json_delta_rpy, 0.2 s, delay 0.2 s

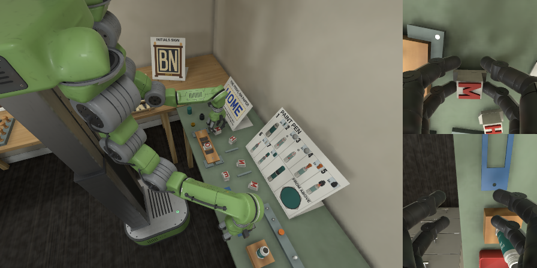R 348 -469 114, 0 0 -100, 100 -1 0, 55, tips 18 -36 147, 18 35 147, -18 35 146, -18 -35 147. L 504 89 42, 0 0 -100, 99 16 0, 22, tips 18 19 147, 18 -19 146, -18 -23 148, -18 23 148. Base. Camera 177 -598 920, 20 59 -78, 94 -34 -1

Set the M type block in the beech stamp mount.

{"left": {"position": {"x": -35.8, "y": -21.7, "z": 11.2}, "rotation": {"roll": -0.3, "pitch": 0.1, "yaw": -3.5}, "grip": 0.19, "middle": {"middle_x": 0.0, "middle_y": 1.1, "middle_z": 0.1}, "ring": {"ring_x": 0.0, "ring_y": -1.1, "ring_z": -0.7}}}
